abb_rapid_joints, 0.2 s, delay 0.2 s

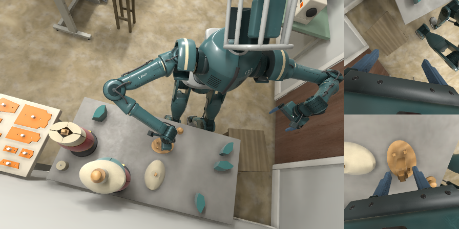R joints 82 64 -109 121 -107 70 -29, 355 -263 832, 0 0 -100, -100 1 0, 52. L joints 67 84 -46 138 104 -105 2, 280 310 1043, 0 0 -100, -80 -59 0, 106. Torso joints 398. Base. Camera 552 -374 1835, -34 15 -93, 3 99 15
T_ROB_R: MoveAbsJ [82.3,63.8,-108.5,121.1,-106.8,70.4,-28.8], vmax, fine, tool0;
T_ROB_R: g_MoveTo 52.2;
T_ROB_L: MoveAbsJ [66.7,83.6,-46.3,138.0,103.8,-105.4,1.7], vmax, fine, tool0;
T_ROB_L: g_MoveTo 106.0;
Set_torso [398.3];
Set_base [0.0,0.0,0.0];

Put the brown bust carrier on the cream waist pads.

T_ROB_R: MoveAbsJ [78.7,62.2,-109.6,118.5,-110.1,67.0,-28.3], vmax, fine, tool0;
